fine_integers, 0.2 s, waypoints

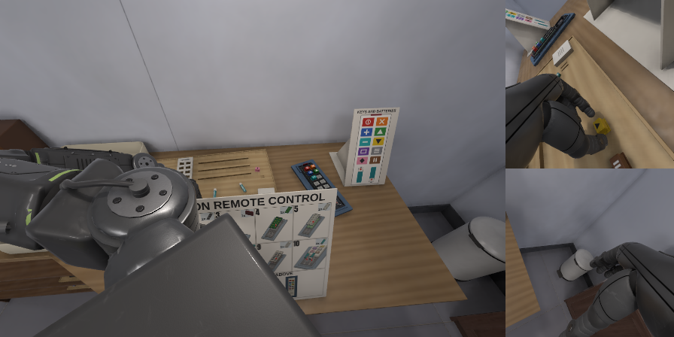R 505 -160 380, 0 0 -100, 100 0 0, 81, tips 13 -10 103, 18 89 104, 3 89 105, -11 90 102, -24 88 86. L 145 448 30, 0 0 -100, -86 51 0, 14, tips 12 -20 104, 13 -59 105, 5 -36 62, -8 -33 56, -18 -33 50. Base. Head 53 49. Camera 98 63 600, 39 52 -76, 80 -61 0
50521,-16017,37965,-22224,-22194,26,8060,1254,-1028,10332,1775,8899,10427,330,8948,10526,-1055,8990,10218,-2367,8784,8577,14464,44758,2986,15581,-27260,-66,1448,1248,-2042,10421,1295,-5880,10527,524,-3619,6175,-796,-3328,5576,-1782,-3279,5020,0,0,0,9204,8609

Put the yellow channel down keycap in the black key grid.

50506,-16033,37966,-22219,-22187,29,8060,1253,-1026,10332,1776,8898,10428,330,8947,10526,-1056,8989,10218,-2368,8783,8577,14477,44745,2422,15557,-27266,-93,1266,1248,-2242,10421,1295,-5680,10527,518,-3612,6159,-798,-3332,5540,-1748,-3280,4952,4,25,4,9202,8609
